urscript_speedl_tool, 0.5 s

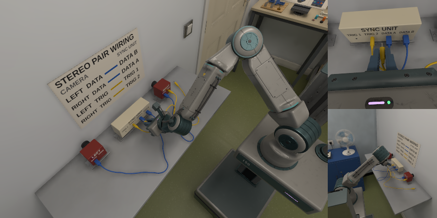R -103 724 474, -62 63 47, 60 0 80, 12. Base. Camera 821, -3 80 61, 100 4 0

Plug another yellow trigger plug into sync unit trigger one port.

speedl(in_tool([-0.011, -0.140, 0.075, 0.00, 0.00, 0.00]), a=5)
rq_move(255)
set_base([0.000, 0.000, 0.000])
